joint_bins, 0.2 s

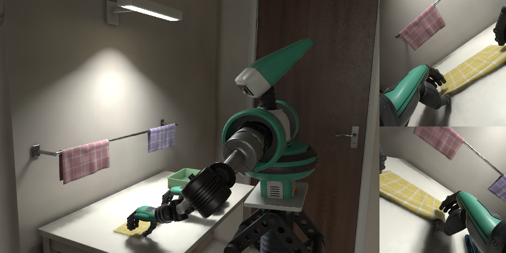R joints 39 27 -85 114 -27 -86 93, 419 18 847, 46 5 -89, 89 -8 45, 31, tips 15 24 124, 21 70 125, 5 70 125, -12 71 122, -28 73 109. L joints 26 77 -68 126 -31 -42 106, 430 226 846, 44 -12 -89, -89 9 -46, 32, tips 15 -23 124, 21 -70 125, 4 -70 125, -13 -71 122, -27 -73 109. Torso joints 294. Base. Camera -195 1238 1414, 39 -91 -15, -92 -40 1

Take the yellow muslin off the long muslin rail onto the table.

129 128 125 132 128 123 129 83 128 128 128 128 128 128 128 128 128 128 128 128 128 128 128 126 132 128 133 126 126 130 89 128 128 128 128 128 128 128 128 128 128 128 128 128 128 128 128 128 128 128
